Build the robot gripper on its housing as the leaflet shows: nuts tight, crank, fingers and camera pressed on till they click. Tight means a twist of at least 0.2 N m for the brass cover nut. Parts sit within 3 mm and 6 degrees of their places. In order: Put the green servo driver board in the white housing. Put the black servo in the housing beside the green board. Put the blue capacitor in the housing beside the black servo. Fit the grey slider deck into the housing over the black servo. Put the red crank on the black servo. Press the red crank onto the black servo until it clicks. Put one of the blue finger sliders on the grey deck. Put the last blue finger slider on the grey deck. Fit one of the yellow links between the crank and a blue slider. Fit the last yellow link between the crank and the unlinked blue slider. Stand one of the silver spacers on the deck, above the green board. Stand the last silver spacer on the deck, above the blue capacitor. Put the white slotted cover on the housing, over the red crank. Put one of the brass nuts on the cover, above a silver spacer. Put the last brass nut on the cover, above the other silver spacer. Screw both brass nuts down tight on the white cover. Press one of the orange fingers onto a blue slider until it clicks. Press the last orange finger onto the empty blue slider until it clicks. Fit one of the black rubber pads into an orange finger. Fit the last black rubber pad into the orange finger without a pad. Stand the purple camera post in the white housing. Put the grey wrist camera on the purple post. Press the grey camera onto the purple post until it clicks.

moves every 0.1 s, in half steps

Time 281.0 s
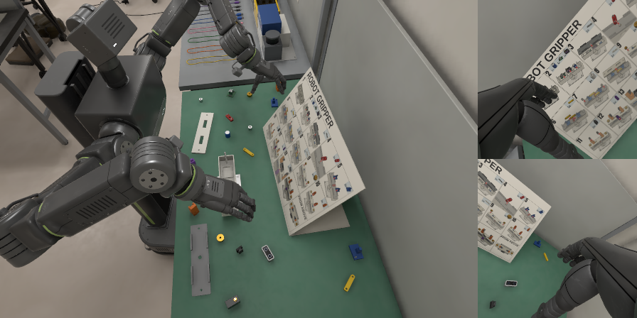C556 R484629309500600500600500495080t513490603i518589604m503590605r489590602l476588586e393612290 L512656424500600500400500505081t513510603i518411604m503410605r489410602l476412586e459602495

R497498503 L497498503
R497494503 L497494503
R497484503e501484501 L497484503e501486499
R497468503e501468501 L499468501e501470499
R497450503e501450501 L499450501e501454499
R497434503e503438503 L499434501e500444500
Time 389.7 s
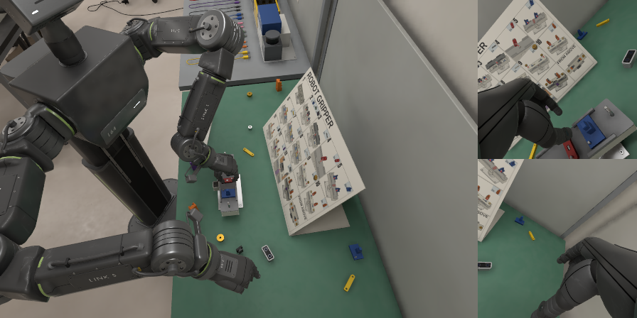C556 R489653281500600501598500481049t513495605i513578607m505537562r492534555l482533550e391606274 L479684357499600500400499494012t513478605i513443606m506464562r492466556l482467550e480593408

R495558557514516497500t500512500 L578472586e527466595
R495574554517518497500t500509499 L592470608e526462616
R495580545517518497500t500510500i500495499 L595470623
R496570533513512496500t500512500i500489500 L591472635501500499500
R496554521508508497500t500511500i500488500 L584474642e513488663
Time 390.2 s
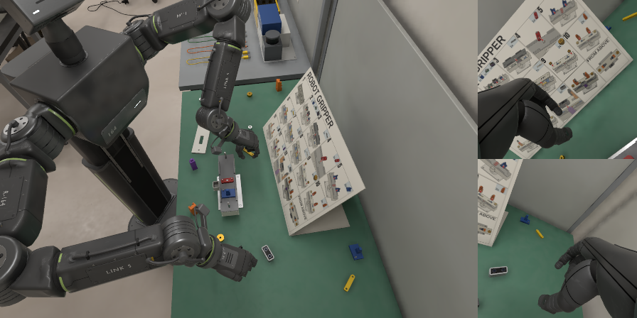C556 R488667290503599510596500471025t513513605i513565605m505537562r492534555l482533550e392611274 L496679377499600500400499495012t513478605i513443606m506464562r492466556l482467550e484587430

R496534513t500510500i500489500 L573476651e505504680
Rt500502500i500495500 L564480657e494528697
R497506506t500502500i500497500 L552484661e478552709
Ri500498500 L543488664e457580722
Rt500509498i500491498m500500499r500500499l500500499 L530490665499500499500e430606724
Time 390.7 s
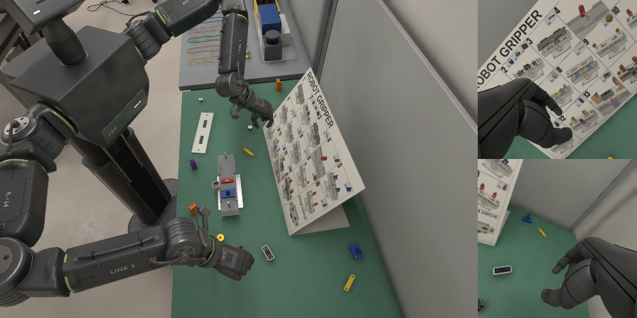C556 R488670291503599512596500470015t513519605i513557605m505537562r492534555l482533550e392613274 L508675406499600500400499495012t513478605i513443606m506464562r492466556l482467550e483592467

Rt500502500i500499500m500500501r500501500l500501500 L522492668e401626717
Rt500508498i500493498m500500499r500500499l500500499 L511492671e374624696
Rt499498501i499504501m500500501r500500501l500500501 L502494674e354616670
L492496675e335602641
Rt500496501 L484498673e328584614
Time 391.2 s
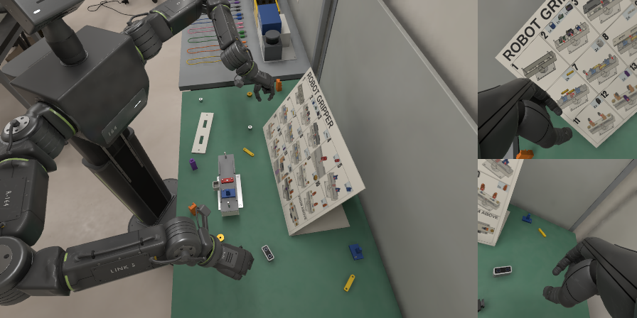C556 R488670291503599512596500470011t512522605i512556605m505536563r492534556l482533550e392613274 L510674438499600499400499495012t513478605i513443606m506464562r492466556l482467550e460614504

L477500660501498499500e331572586
L475502644
L476502615
L482504584
L487502550
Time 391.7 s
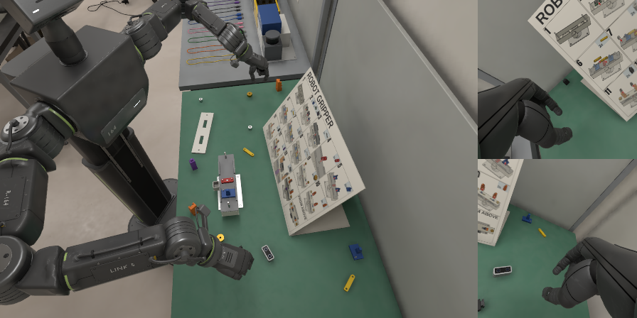C556 R488670291503599512596500470012t513521605i512557605m505537563r492534556l482533551e392613274 L506675460500600499400500495012t513478605i513443606m506464562r492466556l482467550e432625517

hold
hold
hold
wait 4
R499500499 L497498497
hold
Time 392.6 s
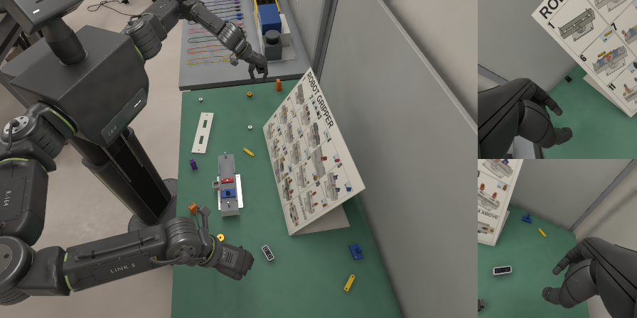C556 R488670291503599512596500470012t513521604i512557605m505537563r492534556l482533551e392613274 L505675463500600500400500494012t513478605i513443606m506464562r492466556l482467550e429625517

hold
hold
hold
B502498503
B507491513
B515482528
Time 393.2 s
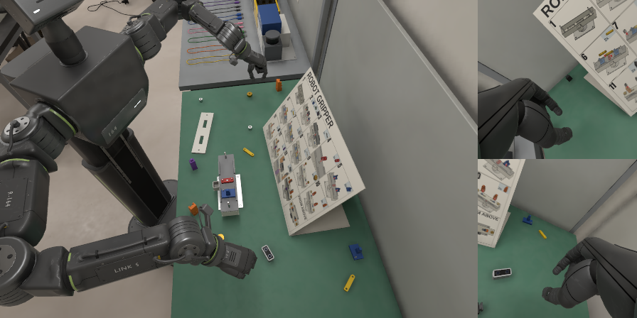C556 R490670291503599511596500472013t513521605i512557605m505537563r492534556l482533551e394613272 L505675464500600499400500493012t513478605i513443606m506464562r492466556l482467550e428625516

B523473543
B531466556
B537459566
R500500497 B542455573
B544452577
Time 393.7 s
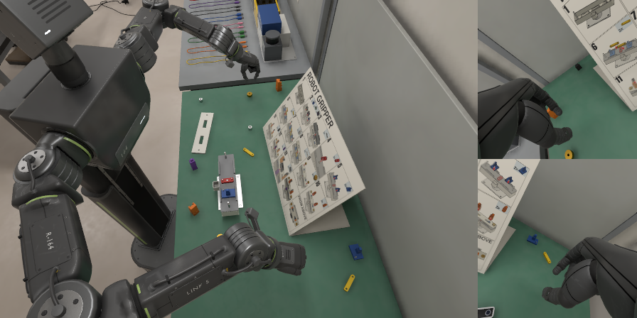C556 R522670294501599512600500494013t513521605i512557605m505537563r492534556l482533551e428613256 L497675465500600500404500471012t513478605i513443606m506464562r492466556l482467550e413625502

B545452578
B543454576
B540458570
B534463561
B527469549
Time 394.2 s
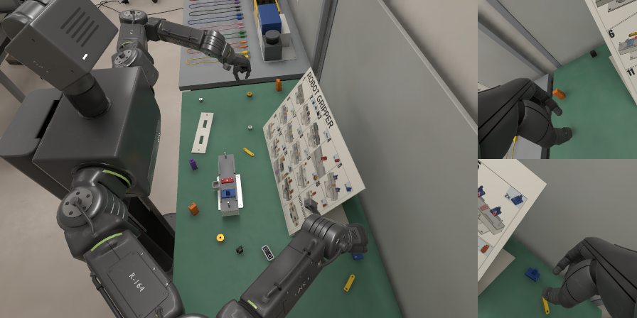C556 R552670304497599512599500517013t513521605i512557605m505537563r492534556l482533551e474613245 L490675465500600500414500450012t513478605i513443606m506464562r492466556l482467550e397625479

B519477536
B511487521
hold
hold
hold
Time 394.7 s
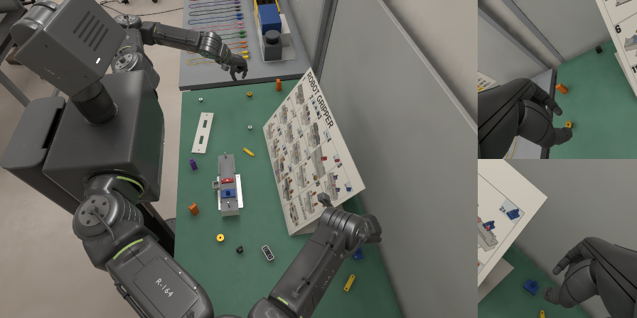C556 R560670309497599512597500524013t513521605i512557605m505537563r492534556l482533551e487613244 L486675465500600500417500444012t513478605i513443606m506464562r492466556l482467550e393626472

hold
hold
hold
hold
hold
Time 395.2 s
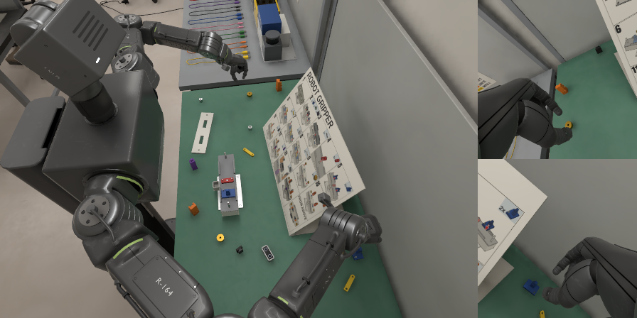C556 R561670309497599512597500524013t513521605i512557605m505537563r492534556l482533551e487613245 L487675465500600500417500444012t513478605i513443606m506464562r492466556l482467550e394625473

hold
hold
hold
R516504496
R532512493
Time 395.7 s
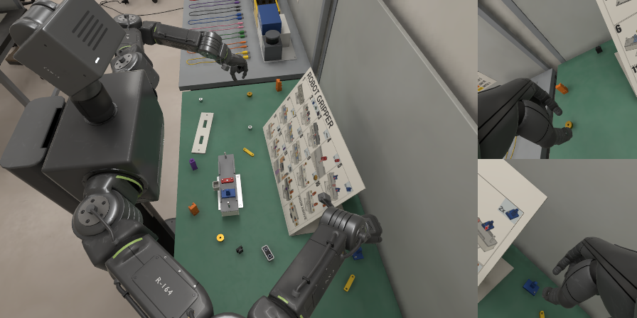C556 R561670308497599512597500524013t513521605i512557605m505537563r492534556l482533551e487613245 L487675465500600500417500444012t513478605i513443606m506464562r492466556l482467550e394625473

R555534490500502500500
R568558488500504500500
R571588488
R565608488500506497500
R552622490500508497500e531562556
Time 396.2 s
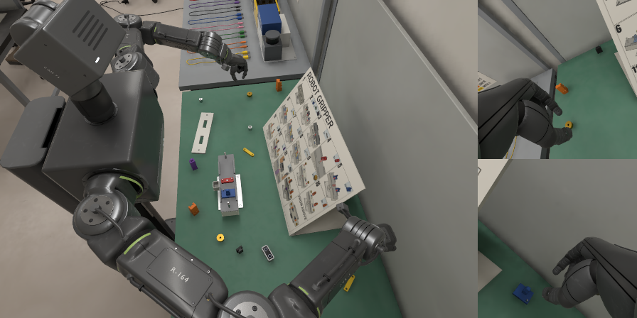C556 R574683307496599512598501522013t513521605i512557605m505537563r492534556l482533551e493619252 L487675465500600500417500444012t513478605i513443606m506464562r492466556l482467550e394625473

R540628491e530564558
R525626494500506497500
R516616496
R508594497500504497500
R503570497
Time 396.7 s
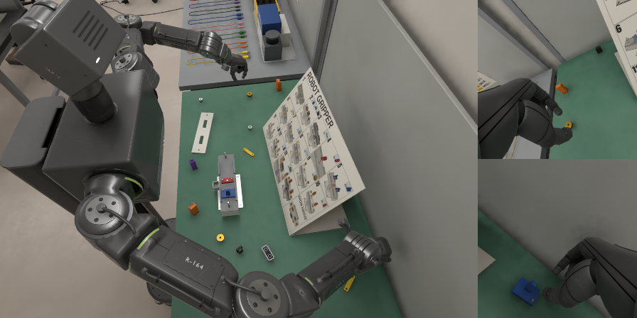C556 R579705306497599512598500519013t513521605i512557605m505537563r492534556l482533551e497630261 L487675465500600500417500444012t513478605i513443606m506464562r492466556l482467550e393626472

R500542497
hold
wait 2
R497500500
hold
R497502503
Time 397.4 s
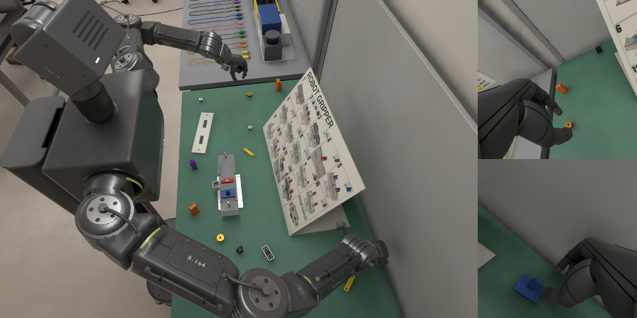C556 R579709306498599512598500518013t513521605i512557605m505537563r492534556l482533551e497634263 L487675465500600500417500444012t513478605i513443606m506464562r492466556l482467550e393626472

R496514513
R493528524499500501500
R493542524
R496546516
R496542507
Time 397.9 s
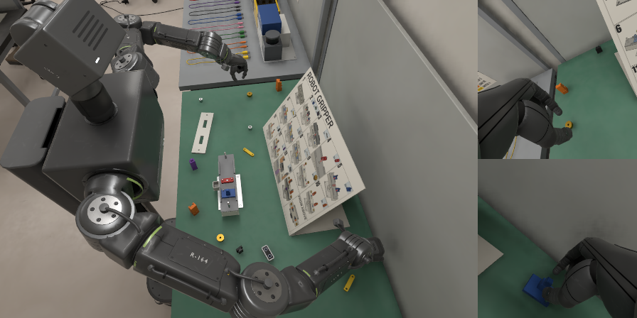C556 R578713309497599512598501518013t513521605i512557605m505537563r492534556l482533551e498637267 L487675465500600500417500444012t513478605i513443606m506464562r492466556l482467550e393626472

R497534500
hold
R497512497
hold
hold
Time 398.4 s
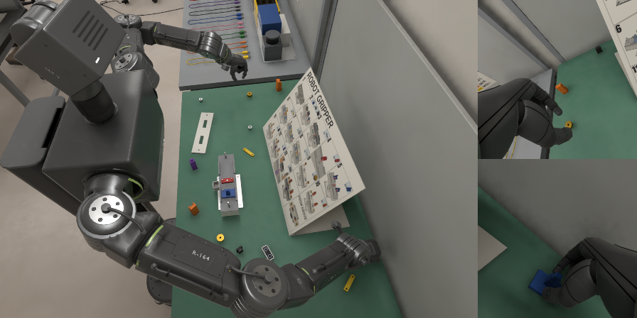C556 R578719309497599512598501518013t513521605i512557605m505537563r492534556l482533551e498640269 L487675465500600500417500444012t513478605i513443606m506464562r492466556l482467550e393626472

hold
hold
Rt500506500i501494500
hold
Rt500505500i501494500
Rt500505500i500494500
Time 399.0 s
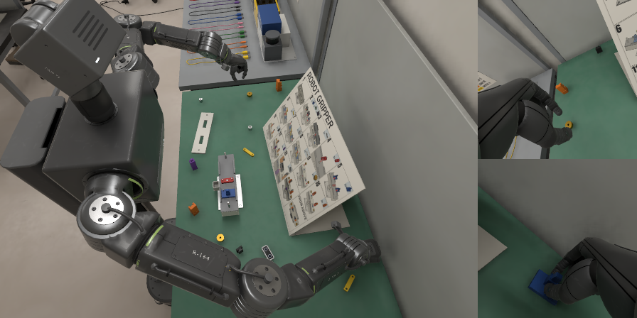C556 R578719309497599512598501518004t513527605i513551606m505537563r492534556l482533551e498640269 L487675465500600500417500444012t513478605i513443606m506464562r492466556l482467550e393626472

Rt500504500i500494500
Rt500501499i500498499
Rt500505498i501494497m500500499r500500499l500500499
Rt501508497i502492497m500500497r500500497l501500498
Ri501493498
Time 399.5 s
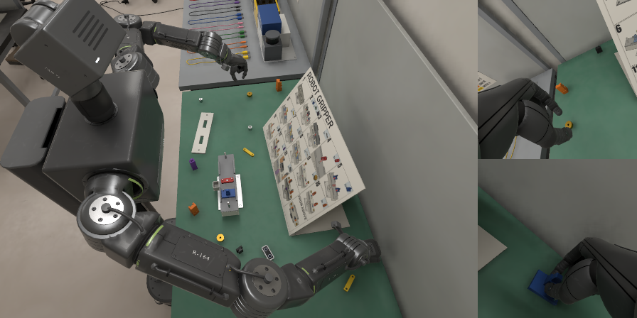C556 R578719309497599512598501518002t513528604i514548605m505537562r492534555l482533550e498640269 L487675465500600500417500444012t513478605i513443606m506464562r492466556l482467550e393626472

Rm500500497r500500497l501500498
Rm500500497l500500498
Ri501492497r500500498l500500498
hold
Rm500500497r500500498l500500498
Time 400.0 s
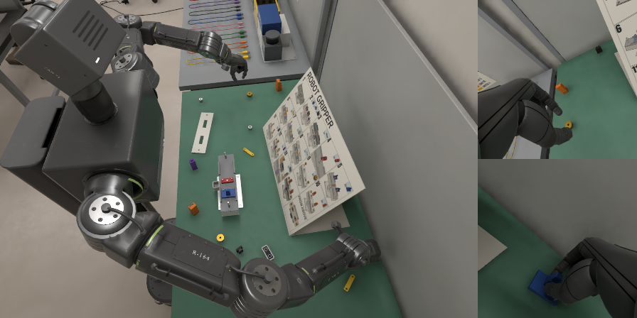C556 R578719309497599512598501518002t513528604i513548605m505537557r492534551l482533546e498640269 L487675465500600500417500444012t513478605i513443606m506464562r492466556l482467550e393626472

hold
R496486499
R489464497i501493498m500500498r500501499l500501499e501472479
R473436493500496500500e493450451
R448410488500490500500
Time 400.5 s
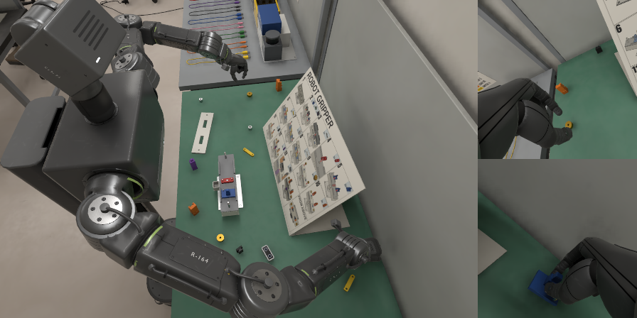C556 R577714309498599511598500519002t513528604i513548605m505537554r492534549l482534545e497637267 L487675465500600500417500444012t513478605i513443606m506464562r492466556l482467550e393625472

R415394486500478500500
R387392489500468500500r500501499l500501499
R364398498501456501500
R350410512501448501500e433440403
R343422530501442501500
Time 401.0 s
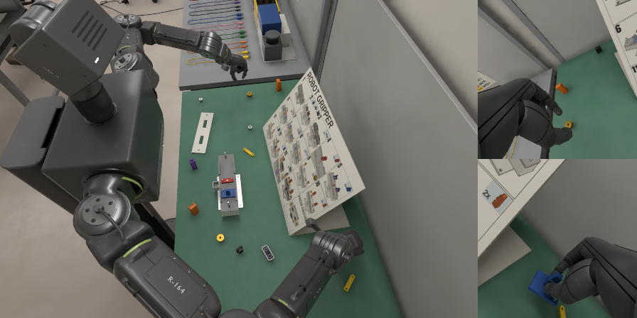C556 R555695309496599510591499541002t513528604i513548606m505537554r492535548l482535544e488624247 L486675465500600500417500444012t513478605i513443606m506464562r492466556l482467550e393625472

R340432547501438501500
R340444564501434504500
R345452577501432504500
R348460588501428504500
R352466598500428503500e514482511
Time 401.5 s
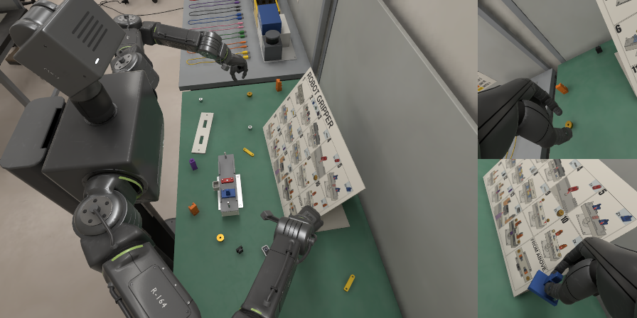C556 R527685321492599508567500574002t513528604i513548606m505537554r492535548l482535544e480619238 L487675465500600500417500444012t513478605i513443606m506464562r492466556l482467550e394626473

R358472607500428503500e533482530
R363478615500428503500
R368484622501430501500
R372490626501432501500
R373494631501436501500
